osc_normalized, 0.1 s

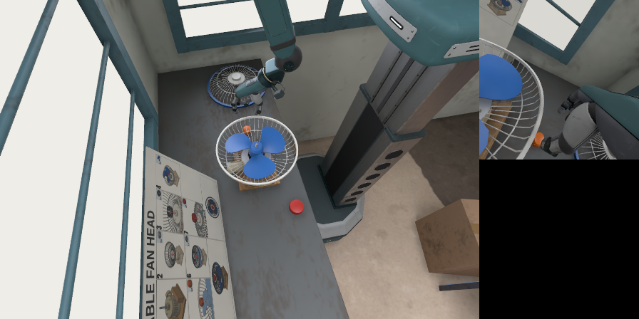R 417 -60 121, 5 12 -99, 92 -38 0, 37, tips 15 11 124, 15 82 125, 6 43 74. Camera 520 510 779, -6 -50 -86, -98 17 -3

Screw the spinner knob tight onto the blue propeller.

[0.001, -0.008, -0.117, 0.033, -0.010, -0.036, 0.23, 0.000, 0.000, 0.000, 0.000, 0.000, 0.000, 0.000, 0.000, 0.000]
